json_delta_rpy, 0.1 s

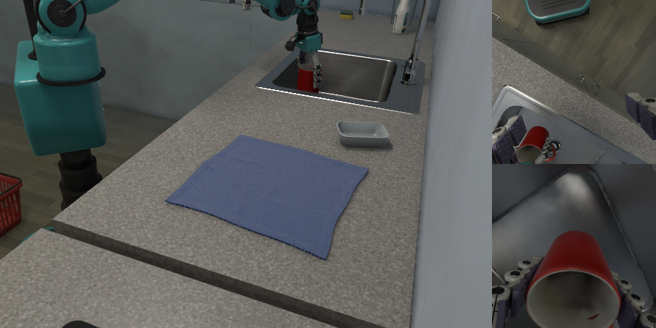R 786 -151 906, 17 1 -98, -4 100 0, 76. L 589 21 1121, 0 0 -100, 0 100 0, 116. Camera 19 -1349 1405, 35 78 -52, 92 -39 3

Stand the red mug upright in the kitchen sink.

{"right": {"position": {"x": 0.0, "y": -0.1, "z": -22.0}, "grip": 0.57}}
